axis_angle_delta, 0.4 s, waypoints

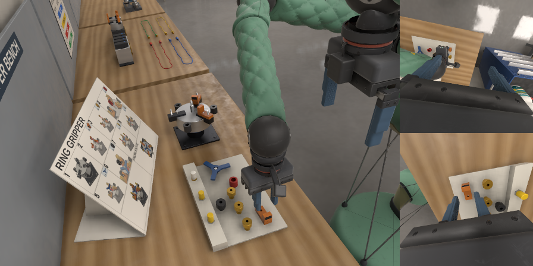R 745 195 72, 0 0 -100, 99 10 0, 36. L 655 302 376, 0 0 -100, 0 100 0, 110. Camera 964 657 686, -13 -78 -61, -97 24 -10

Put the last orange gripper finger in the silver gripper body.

right position: 0.0 0.5 -5.0; rotation: -0.10 0.16 -0.98 0.5
left position: 0.0 0.0 0.0; rotation: 0.67 -0.74 -0.04 0.1
